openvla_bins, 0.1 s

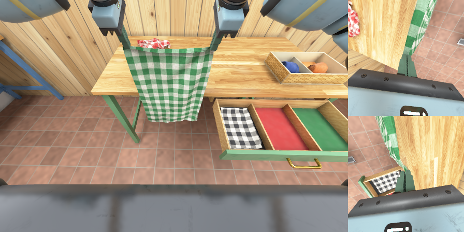R 133 -235 384, 0 26 97, 1 -97 26, 2. L -158 -241 384, 1 26 97, 0 97 -26, 0. Base. Head 0 55. Camera 1245, 0 -57 -82

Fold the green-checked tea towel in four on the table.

128 128 128 128 128 128 12 128 128 128 128 128 128 0 128 128 128 128 128
